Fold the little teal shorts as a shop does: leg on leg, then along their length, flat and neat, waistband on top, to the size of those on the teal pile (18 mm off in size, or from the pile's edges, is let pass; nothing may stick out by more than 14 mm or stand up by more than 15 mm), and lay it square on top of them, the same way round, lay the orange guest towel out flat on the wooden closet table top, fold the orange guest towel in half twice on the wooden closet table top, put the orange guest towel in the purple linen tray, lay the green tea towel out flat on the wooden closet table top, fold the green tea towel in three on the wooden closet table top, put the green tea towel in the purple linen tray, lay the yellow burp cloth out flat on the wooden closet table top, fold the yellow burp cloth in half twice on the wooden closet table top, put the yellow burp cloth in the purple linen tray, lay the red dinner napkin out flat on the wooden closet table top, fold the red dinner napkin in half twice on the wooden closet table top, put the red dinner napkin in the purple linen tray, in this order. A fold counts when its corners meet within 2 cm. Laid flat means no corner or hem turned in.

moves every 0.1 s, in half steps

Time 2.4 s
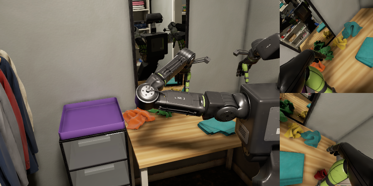C523 R642610535500600500503500600096t515488623i521606624m504606625r487607622l472604602e716580507 L556612517500600500497500400096t515512623i521394624m504394625r487393622l472396602e503590443

R503498498 L503498498
L509500509
L514502527
L524504547500502500500
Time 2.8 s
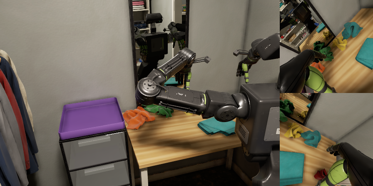C523 R642610535500600500503500600096t515488623i521606624m504606625r487607622l472604602e716580507 L558613521500600500497500400096t515512623i521394624m504394625r487393622l472396602e504584443

L532510568500504500500
L539514578
L541518579503504500500
L539522578
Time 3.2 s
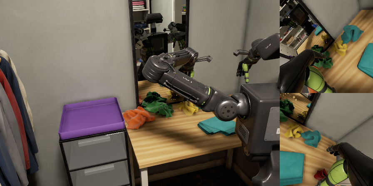C523 R642610535500600500503500600096t515488623i521606624m504606625r487607622l472604602e716580507 L566617537499600499494499400096t515512623i521394624m504394625r487393622l472396602e514565453

L538526576502504499500
L537528574
L536528573502504499500
L536530570
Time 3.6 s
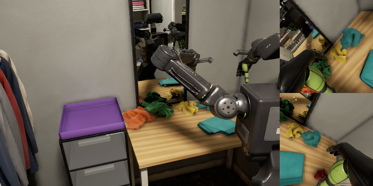C523 R642610535500600500503500600096t515488623i521606624m504606625r487607622l472604602e716579507 L573623554500600498491498400096t515512623i521394624m504394625r487393622l472396602e524558469

L540534568504502499500e539506573
L540536568504504499500e530526575
R500498497 L537536564502504499500t500499500i500501500m500501500r500501500l500501500e524540574
L534536564502504499500t500496501i500502501r500503500l500502501e527540567
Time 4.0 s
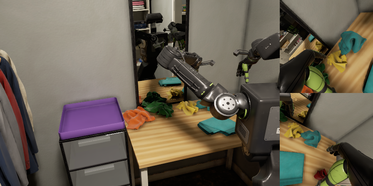C523 R642610535500600500503500600096t515488623i521606624m504606625r487607622l472604602e716579507 L582632568500600499488499401096t515511623i521395624m504394625r487394622l472397603e531562485

L535538561504504499500t500486503i500507502m500505500r500506500l500504502e535532561
L536544560507504500500t500495501i500505501m500505500l500502501
L536548560507504500500t500497500i500505500m500505500r500505500l500502501
L535552558507504500500t500499499i500503499m500505500r500505500l500504502e539542553
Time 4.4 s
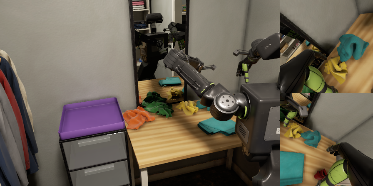C523 R642610535500600500503500600096t515488623i521606624m504606625r487607622l472604602e716579507 L589642582500600502485502401088t515504625i521402626m504400625r488400622l472400604e540568497

L535556554509506499500t500497500i500504500m500505500r500505500l500505503e523568552
L528550542t500496500i500505500m500505500r500505500l501506503e510572540
L513526521504502499500t500496500i500505500m500505500r500505500e503546520
L504504505t500499500i500501500m500501500e499516506
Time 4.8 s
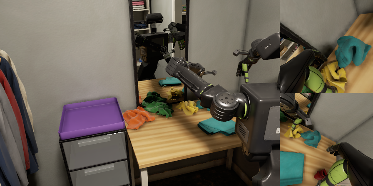C523 R642611535500600500503500600096t515488623i521606624m504606625r487607622l472604602e716579507 L594651590501600505482505402077t515499625i521408625m504406625r488407621l473406607e543580505

L500496497t500490500i500505500m500503500e500504500
Lt500499500i500501500m500501500e501500502
Lt500491500i500506500m500503500
Lt500504500i500498500
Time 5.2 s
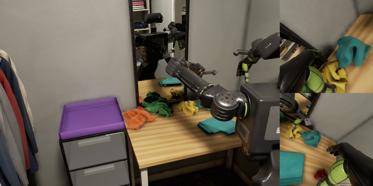C523 R642610535500600500503500600096t515488623i521606624m504606625r487607622l472604602e716579508 L594650589501600506482506402068t515493625i521412625m504408625r488408622l473406607e542580505

L497498500i500498500m500501500
L486490498501498502500
L468480496502496503500
L444472494503494508500
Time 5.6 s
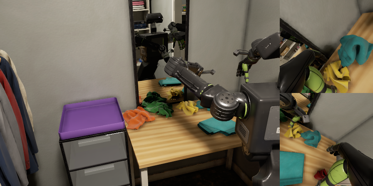C523 R642610535500600500503500600096t515488623i521606624m504606625r487607622l472604602e716579508 L588648589499600507484506402074t515498625i521409625m504409625r488408622l473406607e541579504

L420462492504492512500
L399454487505490514500
L384448481503488515500
L370446468501486514500
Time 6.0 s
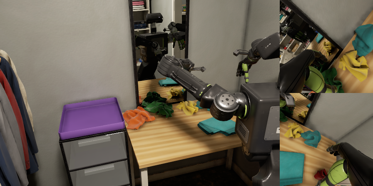C523 R642610535500600500503500600096t515488623i521606624m504606625r487607622l472604602e716579508 L565638587488599509491508401074t515498625i521409625m504409625r488408622l473406607e531575495

L364446456501484514500
L361450443499482513500
L364458429498484511500
L370470417496486508500
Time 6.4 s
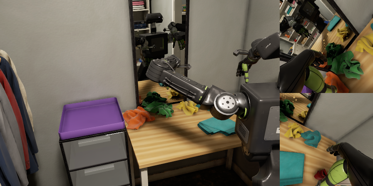C523 R642610535500600500503500600096t515488623i521606624m504606625r487607622l472604602e716579508 L535629573479598507503508400074t515498625i521409625m504409625r488408622l473406607e517575478

L384484409494486505500
L402498406491488501500
L424514407489494498500
L448526412488500494500e467572428
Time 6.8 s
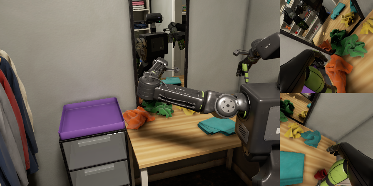C523 R642610535500600500503500600096t515488623i521606624m504606625r487607622l472604602e716579507 L515630554480598500509502400074t515498625i521409625m504409625r488408622l473406607e506586458

L473536418489504491500e475580439
L496542431492508489500
L517544445493514488500
L535546457493518488500e501596482
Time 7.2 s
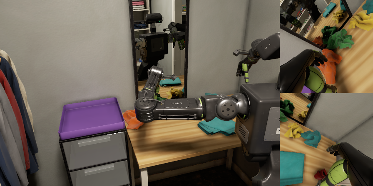C523 R642610535500600500503500600096t515488623i521606624m504606625r487607622l472604602e716580507 L515640540489599496501496400074t515498625i521409625m504409625r488408622l473406607e502606447

L551538468493522488500e509596499
L563530481496526488500e515590511
L567526486500526490500e519582516
L567514493503526490500e523572521
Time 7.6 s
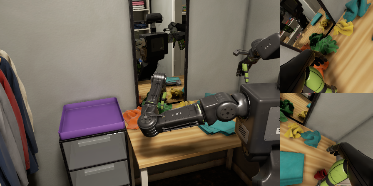C523 R642611535500600500503500600096t515488623i521606624m504606625r487607622l472604602e716579507 L529647536496600496482495402074t515498625i521409625m504409625r488408622l473406607e505626448

L565510497502524493500e524564527
L559502499504522495500e524552529
L552500499504520495500e522542526
L542496499502516496500e518530521
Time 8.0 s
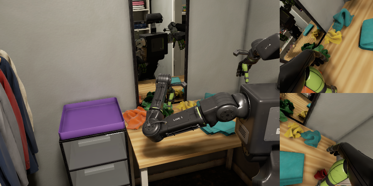C523 R642610535500600500503500600096t515488623i521606624m504606625r487607622l472604602e716580507 L540648537500600499466499406074t515498625i521409625m504409625r488408622l473406607e510638454

L532496499503510498500e513520515
L519498499502506499500e509512509
L508498497e504506505
hold
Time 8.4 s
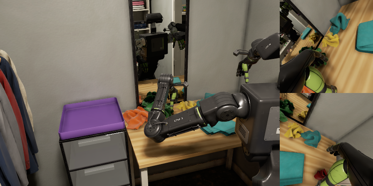C523 R642610535500600500503500600096t515488623i521606624m504606625r487607622l472604602e716579507 L544648537500600500463500407074t515498625i521409625m504409625r488408622l473406607e512640456

hold
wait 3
L503496498
L505494496
hold
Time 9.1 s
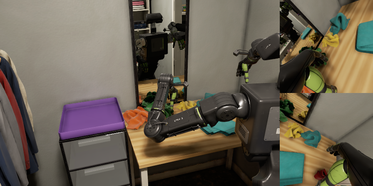C523 R642610535500600500503500600096t515488623i521606624m504606625r487607622l472604602e716579507 L544648537500600500463500407074t515498625i521409625m504409625r488408622l473406607e512640457

hold
hold
B499502501
B498509505
B495519511
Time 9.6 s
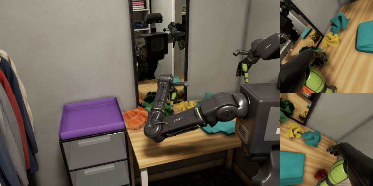C523 R641610535500600500503500600096t515488623i521606624m504606625r487607622l472604602e714579508 L543647536500600499463499407074t515498625i521409625m504409625r488408622l473406607e510640455

B492528516
L489502495502500499500 B489537521
B487545525
B485550528
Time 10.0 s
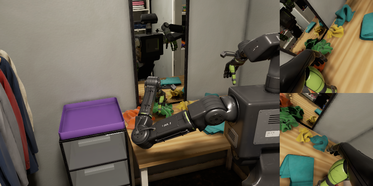C523 R619610531500600500497500600096t515488623i521606624m504606625r487607622l472604602e694579508 L521648526500600500469500405074t515498625i521409625m504409625r488408622l473406607e493641443

B484554530
B483556532
B483557532
L503496498 B483555532
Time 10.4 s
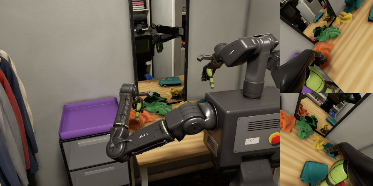C523 R585610522500600500487500599096t515488623i521606624m504606625r487607622l472604602e662579507 L488648508500600500478500402074t515498625i521409625m504409625r488408622l473406607e469641423

B485552530
B486548527
B488542523
B490534519
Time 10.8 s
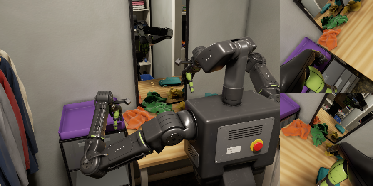C523 R556610511500600500479500598096t515488623i521606624m504606625r487607622l472604602e636580503 L460648490500600500486500401074t515498625i521409625m504409625r488408622l473406607e449640404

B493524514
B496515509
hold
hold
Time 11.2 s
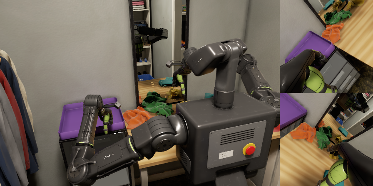C523 R546610507500600500476500597096t515488623i521606624m504606625r487607622l472604602e626580501 L451648483500600500489500401074t515498625i521409625m504409625r488408622l473406607e442640397

hold
hold
hold
hold
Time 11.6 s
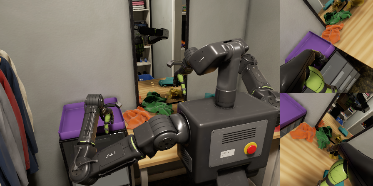C523 R547610508500600500477500597096t515488623i521606624m504606625r487607622l472604602e626579501 L452647483500600500489500401074t515498625i521409625m504409625r488408622l473406607e442640397

hold
hold
R504498499
hold
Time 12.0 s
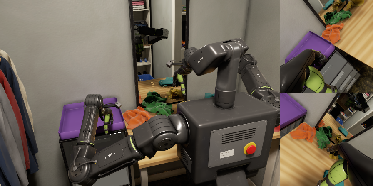C523 R547610508500600500477500597096t515488623i521606624m504606625r487607622l472604602e626579501 L452648483500600500489500401074t515498625i521409625m504409625r488408622l473406607e442640397

R499502496497500502500
R499506491491502504500 L500498497
R496512488483504507500e506504501
R495516484477508512500e510502500
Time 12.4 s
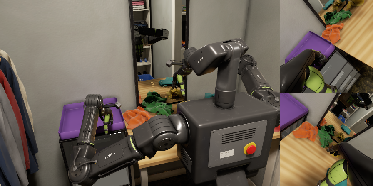C523 R546612506497600493478506597096t515488623i521606624m504606625r487607622l472604602e626580501 L452648483500600500489500401074t515498625i521409625m504409625r488408622l473406607e442640397

R493518480470510517500e511506502
R489520475463512517500e512512503
R486520471455516520500e514512502
R481516467451522524500e518514501
